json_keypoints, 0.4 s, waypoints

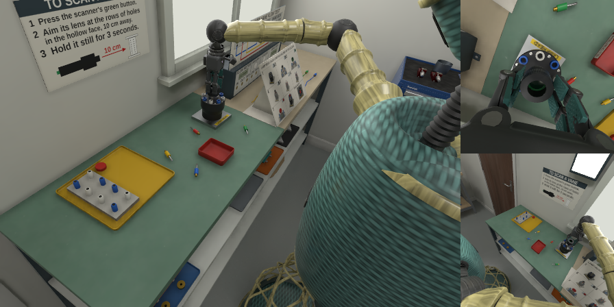R 742 -441 170, -1 0 -100, -18 98 0, 53. Camera 214 503 743, 30 -69 -66, -87 -48 10
{"arm": {"points": [743.0, -440.5, 290.1, 748.8, -476.7, 170.1, 735.4, -404.7, 170.1]}}

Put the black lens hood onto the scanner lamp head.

{"arm": {"points": [742.4, -440.8, 281.6, 747.8, -474.3, 161.6, 735.3, -407.5, 161.6]}}
